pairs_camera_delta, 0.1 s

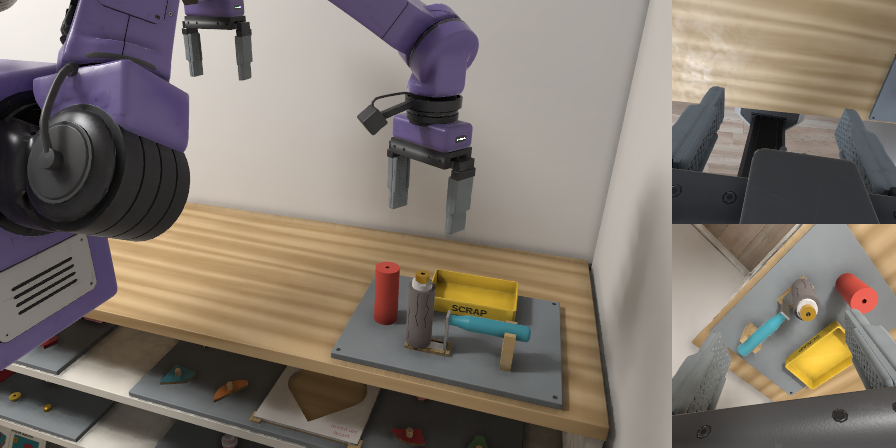R 119 -19 723, 0 91 41, -61 -33 73, 94. L -210 -277 981, 1 91 42, 92 16 -37, 94. Base. Camera 537, -1 -91 -42

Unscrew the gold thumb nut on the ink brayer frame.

R: position x=+7 y=+38 z=+54 rotation rx=+0.6 ry=+12.0 rz=+5.0 | L: position x=+0 y=+0 z=+0 rotation rx=-0.1 ry=+0.0 rz=+0.0 | base forward=+0 left=+0 turn_left=+0.0
